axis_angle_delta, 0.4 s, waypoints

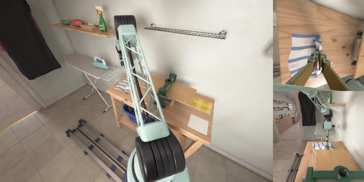R 632 -643 76, -38 4 -92, -92 6 38, 1. Camera 27 140 749, 41 -62 -67, -83 -56 0

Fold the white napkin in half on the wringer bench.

position: 4.0 -0.8 -4.1; rotation: -0.06 0.99 0.10 7.1; gripper: 0.0
